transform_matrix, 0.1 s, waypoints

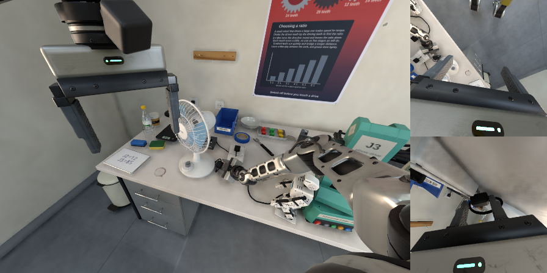R 583 -373 35, 89 2 -46, -34 71 -62, 47. L 340 -28 483, 0 0 -100, 0 100 0, 110. Camera 119 -39 608, 74 -37 -56, -44 -90 0
right matrix: -0.307 -0.338 0.890 0.583 -0.707 0.706 0.024 -0.373 -0.637 -0.622 -0.456 0.035; gripper: 0.047
left matrix: -1.000 -0.001 0.000 0.340 -0.001 1.000 0.000 -0.028 0.000 0.000 -1.000 0.483; gripper: 0.110

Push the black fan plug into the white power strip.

right matrix: -0.307 -0.338 0.890 0.583 -0.708 0.706 0.024 -0.372 -0.636 -0.622 -0.456 0.034; gripper: 0.042
left matrix: -1.000 -0.001 0.000 0.340 -0.001 1.000 0.000 -0.028 0.000 0.000 -1.000 0.482
